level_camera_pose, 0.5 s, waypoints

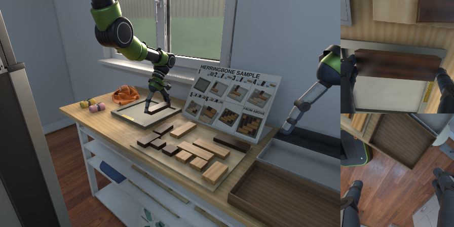R 297 191 344, 0 100 0, 100 0 -6, 126, tips 0 -75 146, 12 74 147, -12 74 147. L -69 409 981, 1 100 0, -66 0 -76, 126, tips 0 80 142, 12 -78 145, -12 -78 145. Base. Camera 1269, 0 42 91, 100 1 0
R574548336500600500600500494126t500500500i500500500m500500500 L483602495501600500434500424126t500500500i500500500m500500500 B500500500

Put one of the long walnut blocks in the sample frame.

L463597517500600500434500424125t500485506i500513505m500513505
